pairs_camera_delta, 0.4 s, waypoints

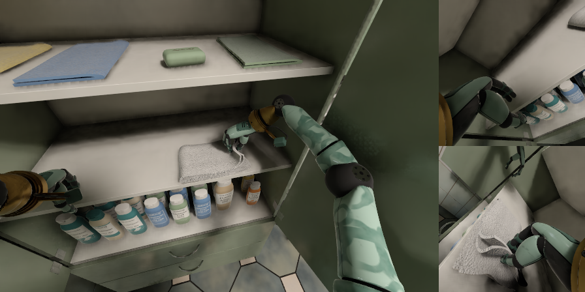R 41 9 544, -12 63 77, -99 -11 -7, 5, tips 12 25 105, 18 43 106, 3 43 106. L -323 117 374, -7 72 69, 45 64 -62, 38, tips 13 -14 105, 18 -64 106, 4 -65 105. Camera 1332, 0 -74 -67

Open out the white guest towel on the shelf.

R: position x=-5 y=-7 z=-7 rotation rx=+0.4 ry=+1.9 rz=-1.2 grip=-5 thumb thumb_x=+2 thumb_y=+18 thumb_z=-5 index index_x=-1 index_y=-8 index_z=-4 middle middle_x=+1 middle_y=-5 middle_z=-4 | L: position x=-1 y=+1 z=-1 rotation rx=+0.1 ry=+0.1 rz=+0.0 grip=-1 thumb thumb_x=+0 thumb_y=+0 thumb_z=+0 index index_x=+0 index_y=+0 index_z=+0 middle middle_x=+0 middle_y=+0 middle_z=+0
